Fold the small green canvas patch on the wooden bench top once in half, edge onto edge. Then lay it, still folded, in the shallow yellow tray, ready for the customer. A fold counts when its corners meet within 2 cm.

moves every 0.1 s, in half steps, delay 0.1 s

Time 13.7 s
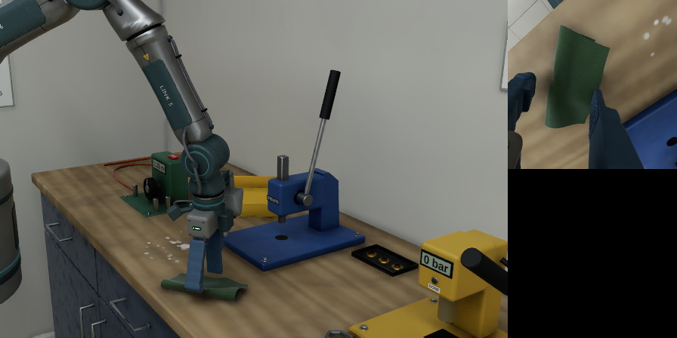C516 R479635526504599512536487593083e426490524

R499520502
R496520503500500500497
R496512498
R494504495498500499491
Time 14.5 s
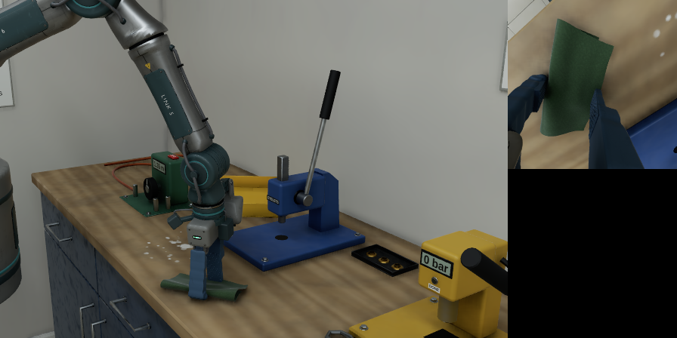C516 R478639524505599511535488593067e428492523

R488504483495500502500
R489504486
R492504489
R494504495497500501500
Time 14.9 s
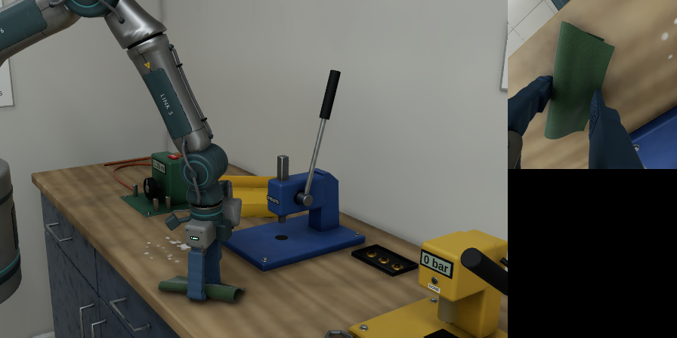C516 R477639522504600509536490593061e427492522

hold
hold
hold
R496504500500500500489
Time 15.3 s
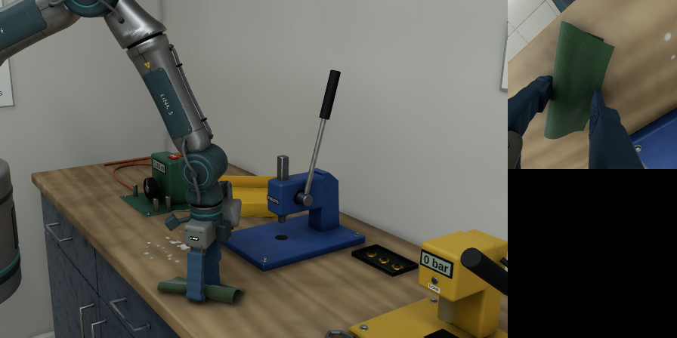C516 R477639521503600508536491593061e427492523

hold
hold
hold
R496504500499500502524
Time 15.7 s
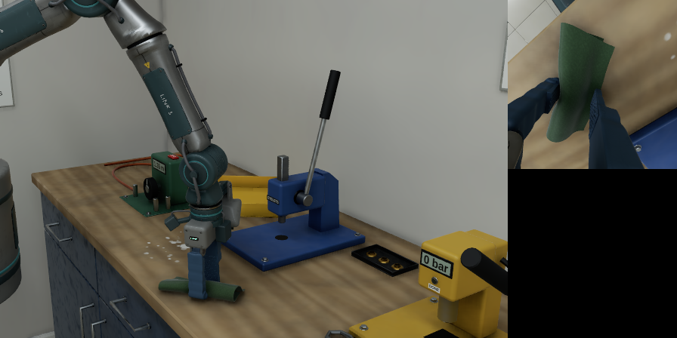C516 R477639521504600508536491593050e427492522

hold
hold
hold
hold
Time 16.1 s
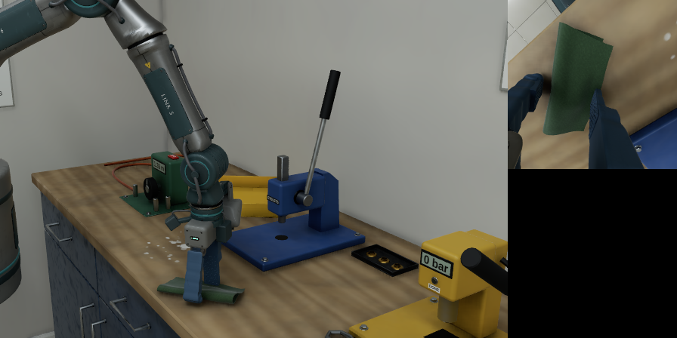C516 R477639521503600508536491593074e428492523

hold
R496498500
R494490499501500498500
R494482499501500498495
R493474496
R492474494500500500486
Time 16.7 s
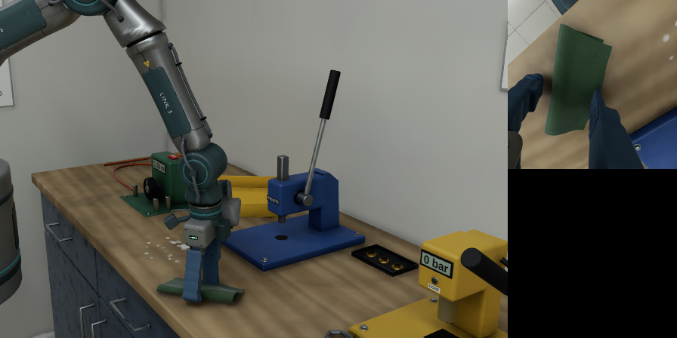C516 R477637521504600508536491593074e426490522

R488478488
R486480480500500500487
R481482475
R482486478
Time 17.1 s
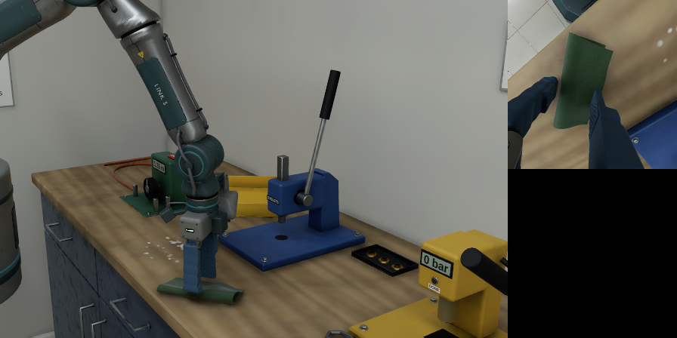C516 R475633518504600509536491593047e424486520

R488492488
hold
hold
R497508501500498500500
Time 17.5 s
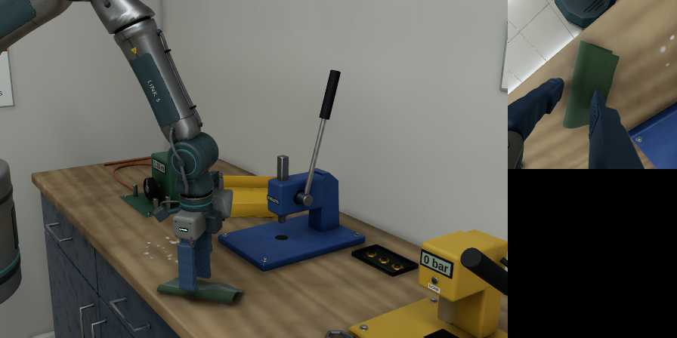C516 R473632516504600509536491593047e423485519

R497518501
R497526501500496500500
R497524501
R496524500500496500500
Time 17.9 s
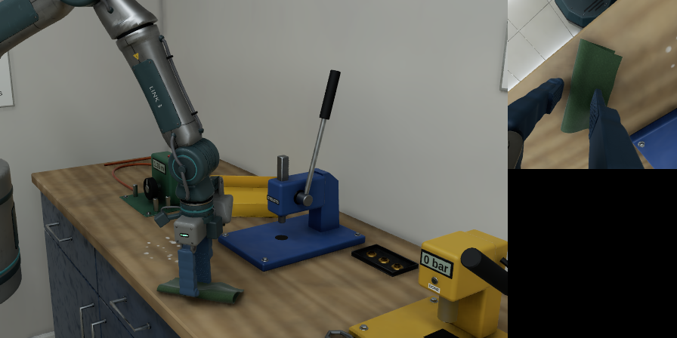C516 R473636516503600509534491594047e425489519

R497522501500498500492
R497514501503498499500
R497510501504500497485
R497510501505500498500
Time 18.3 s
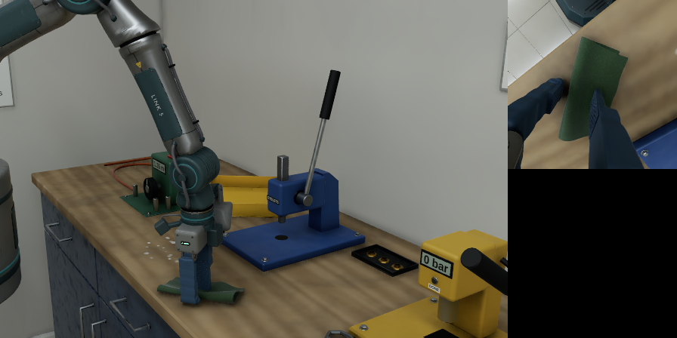C516 R473639516503599510533490594036e426491518

R497510501505500498493
R497510501510500498500
R497510501511500496493
R496510503515500496500
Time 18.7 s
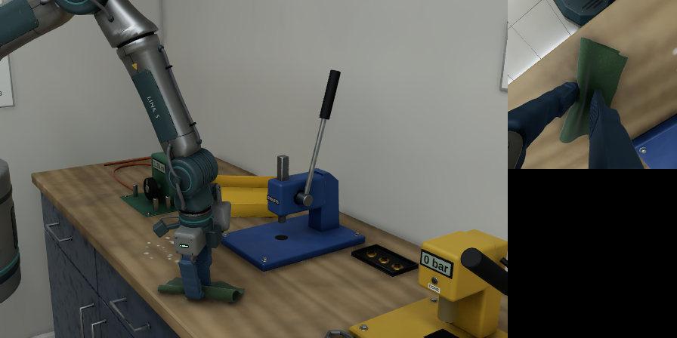C516 R473639516505599515533484593021e426491515

R496510503516500494492
R496510503519500494500
R497510501519500494490
R499508502516500494500
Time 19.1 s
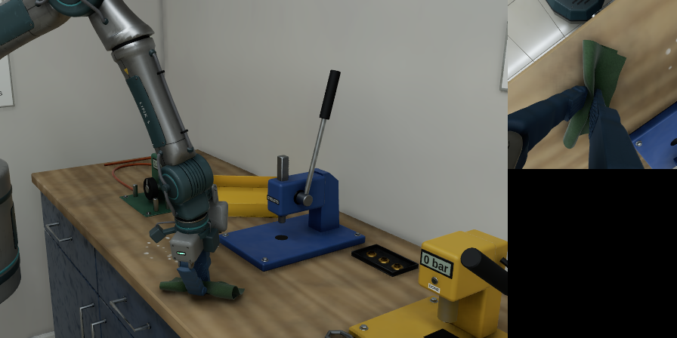C516 R473639515509596525532473591006e425492510

R499508502512500495500
hold
R496508503503500499500
hold
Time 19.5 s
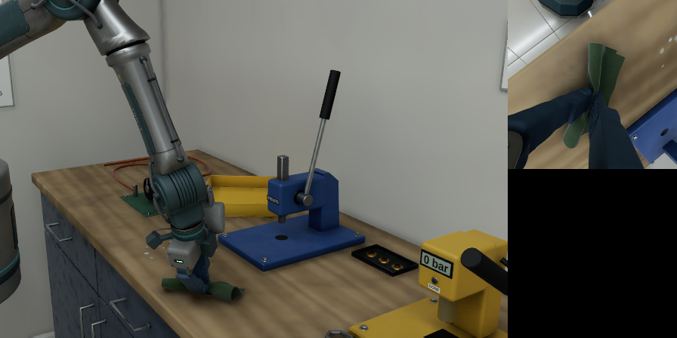C516 R473639515512594532531466589002e425493508

hold
R496496503
R496480503
R497450505
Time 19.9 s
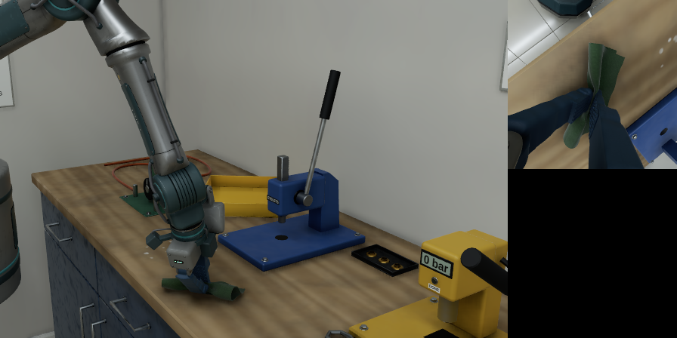C516 R473639516512594532531466589002e424492508

R496422509
R498406523
R500408540502498501500
R506418565502496501500
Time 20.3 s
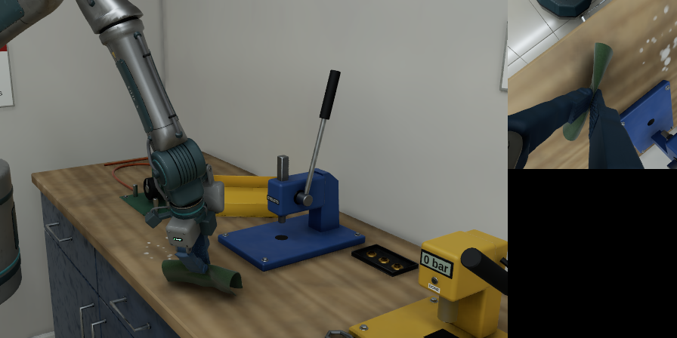C516 R473624519512594532531466589002e418479512

R505438585504494502500
R503464599502494501500
R498484604503494499500
R495496606501494498500
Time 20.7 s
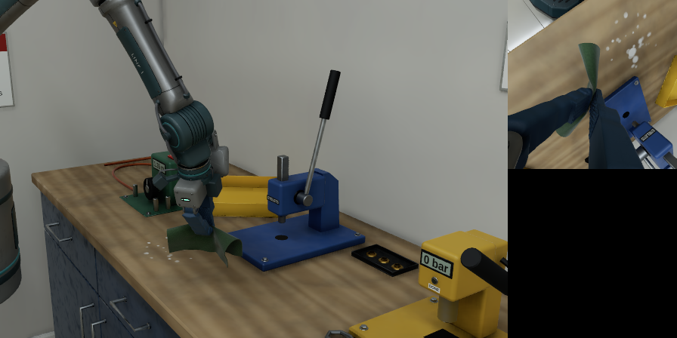C516 R475614536510594533528465590002e416474524

R493498610500492500500
R491496614500492500500
R491496618500492500500
R491496618500494500500
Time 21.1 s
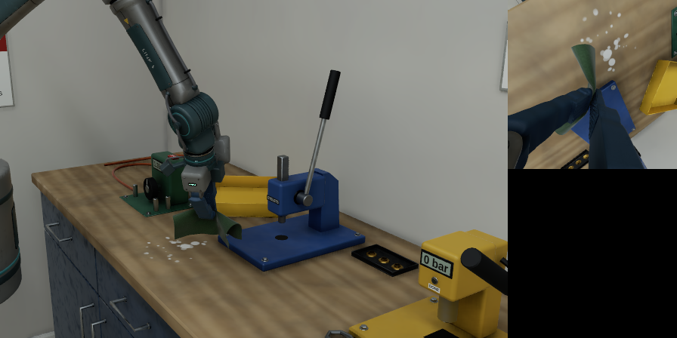C516 R475614558508594533523466591002e416473537

R496498618500492500500
R499498615
R505498614501494498500
R508496615503494499500
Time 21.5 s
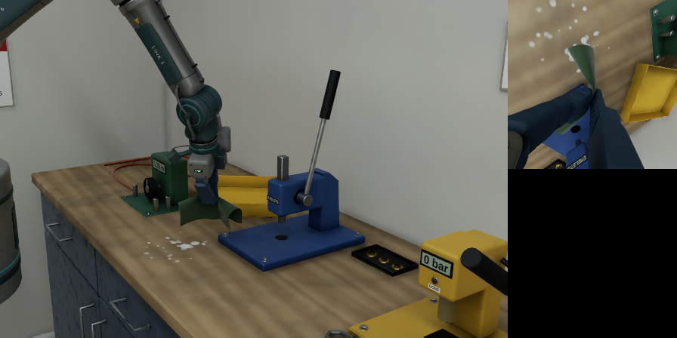C516 R475614581507594533520466592002e416476551

R512496617504492497500
R516496617505492498500
R518498618507494499500
R521498617507494499500
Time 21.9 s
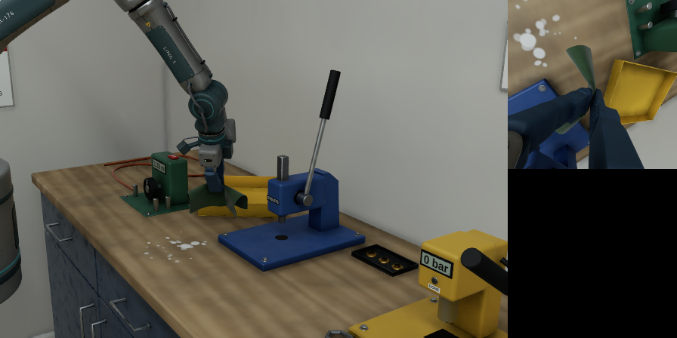C516 R479613605505594535515465592002e417481563

R523498618508494497500
R523498618508494497500
R523498616510494498500
R523500612510494498500
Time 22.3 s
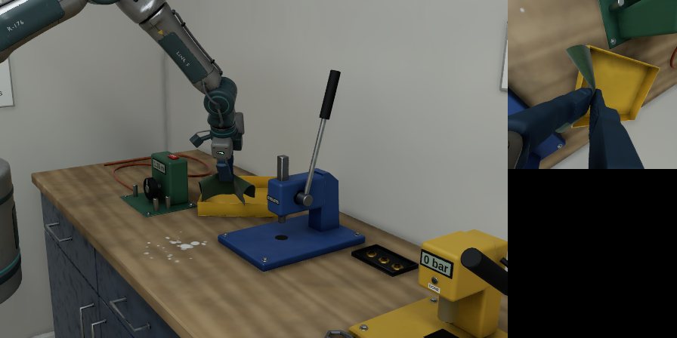C516 R484614628504592539511461591002e418491574

R523500607510494498500
R521500602510496498500
R520500596510498498500
R516502586510498498500
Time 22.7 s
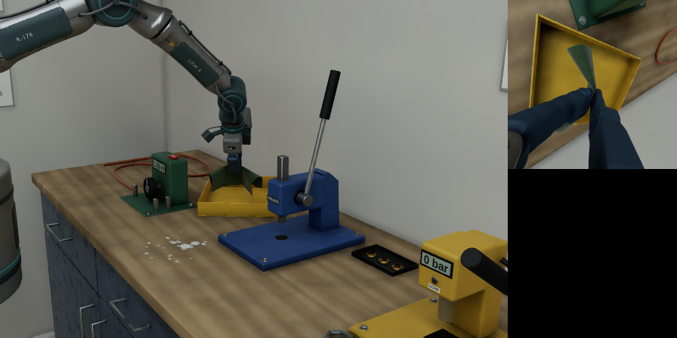C516 R489615650503590544507456589002e419503583

R511510579510498498500
R510534570510500498500
R507560559510500498500
R504566529
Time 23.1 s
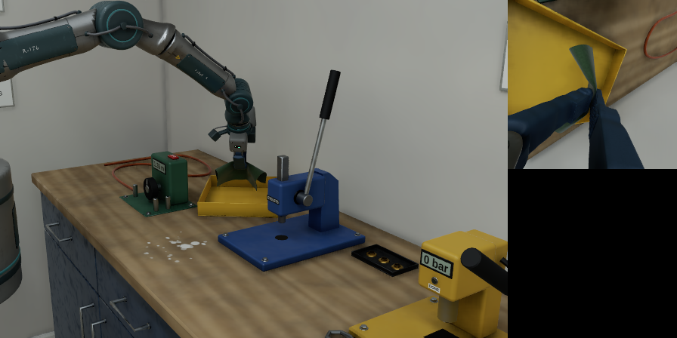C516 R492619666503587549507451587002e420518589

R500554496505500498500
R500538464
R497532447
R498530445
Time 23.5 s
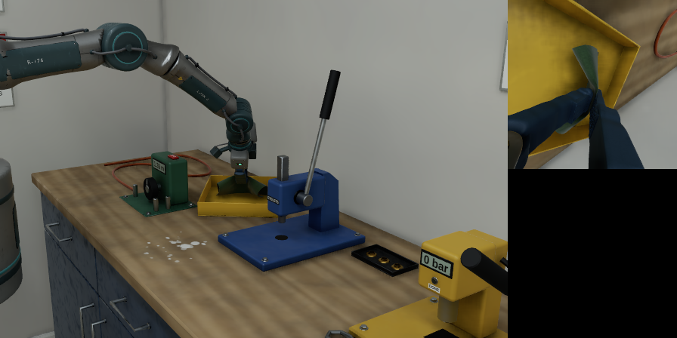C516 R492630665504586551506449586002e422522588

R497528452
R497520461500500500500
R495512469
R495502482
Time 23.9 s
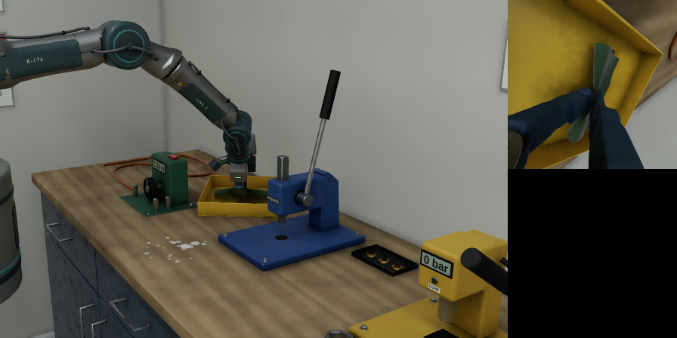C516 R492636656504586551506449586002e424521585

hold
hold
hold
hold
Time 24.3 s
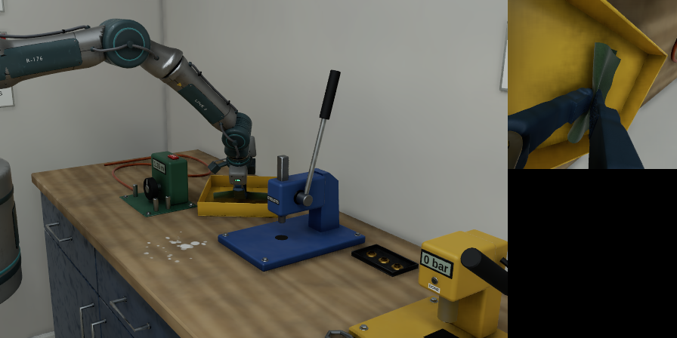C516 R492636655504586551506449586002e424521584

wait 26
R496496498496500500511
R496492498488500501517
R497486496479500501500
R497482492473500500519
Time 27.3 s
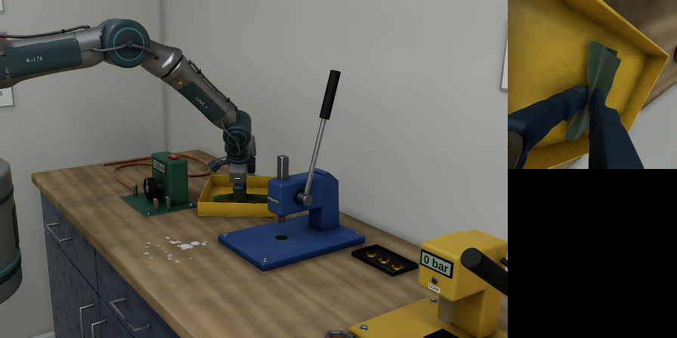C516 R491635654503589545507455589019e423520586

R497478488470500501500
R497474488469500500510
R499474493469500500500
R499474497470500501507
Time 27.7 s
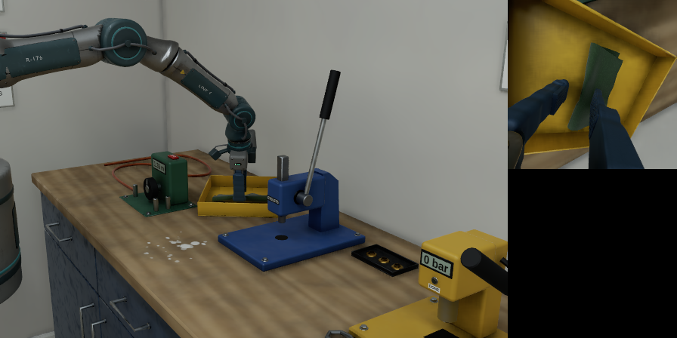C516 R491631653502597526507474596040e420521590

R498480499475500501500
R498482499482500500500
R496490498489502499500
hold
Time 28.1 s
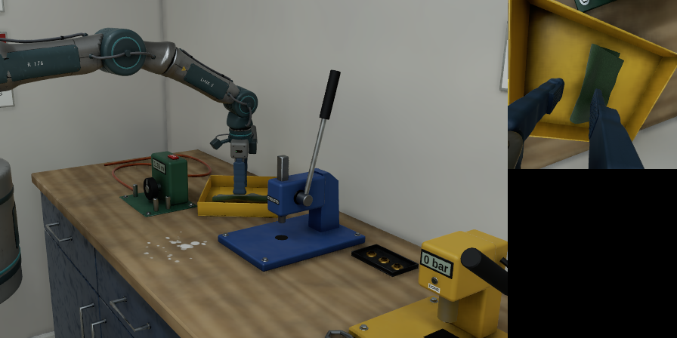C516 R492628653501599513507487599047e419526594

hold
hold
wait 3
R496498494
hold
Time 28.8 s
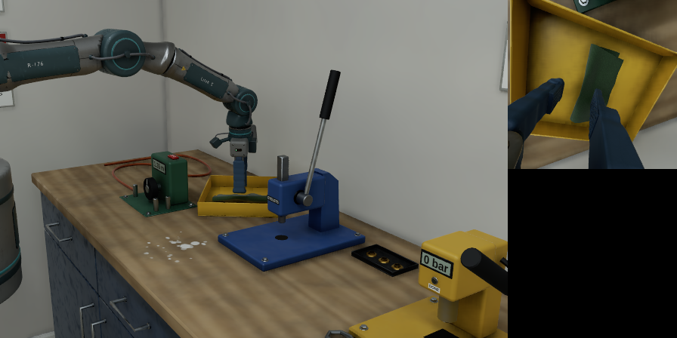C516 R491628653501599512508488599047e419526594

R497496496
hold
hold
R492482494
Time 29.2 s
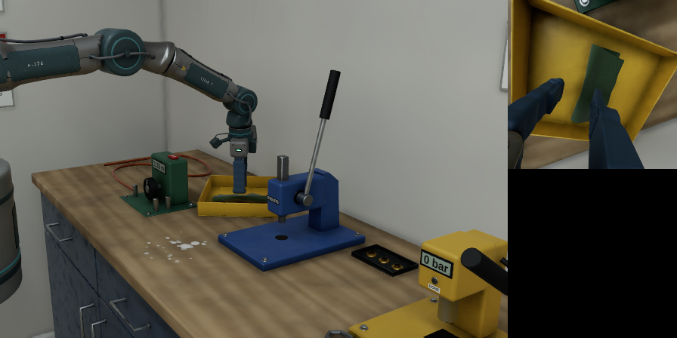C516 R491628653501599512508488599047e419526594

R487462491497500501504
R483436489
R478424487497500501507
R477416484497500501500
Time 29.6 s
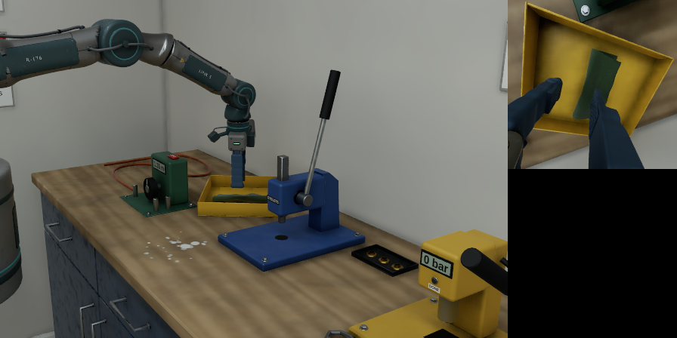C516 R489620652501599511508489599054e417515593

R475418483
R479432488497498501500
R485450490
R490472493497500501500
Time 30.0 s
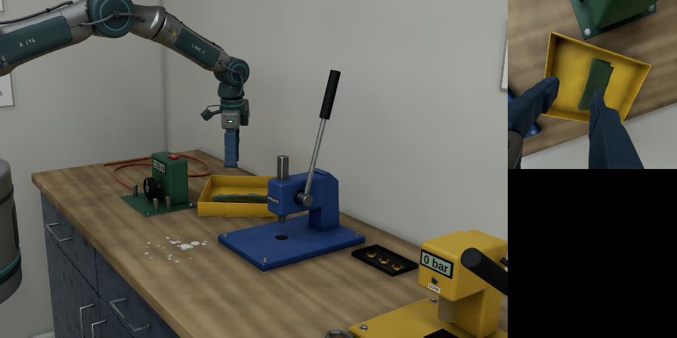C516 R485605649501600510507490599054e413502591

hold
hold
hold
hold
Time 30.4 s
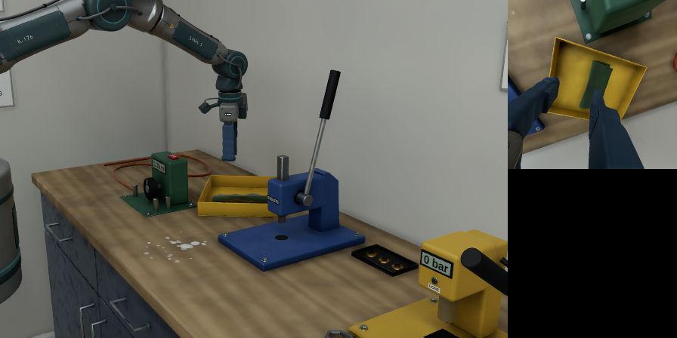C516 R484603649501600509508491599054e413501591

hold
hold
hold
hold
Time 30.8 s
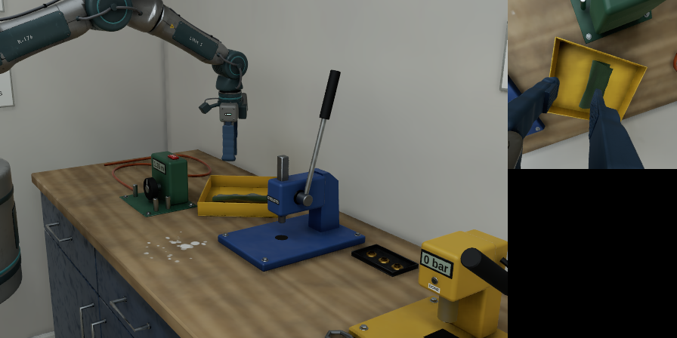C516 R484603649501600509508491599054e413501591

hold
hold
hold
hold
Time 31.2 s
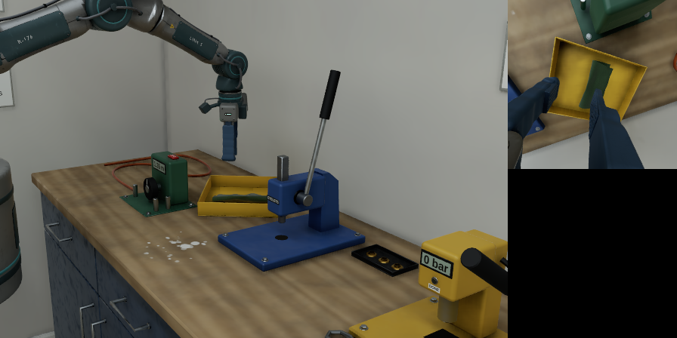C516 R484603649501600509508491599054e413501591

done
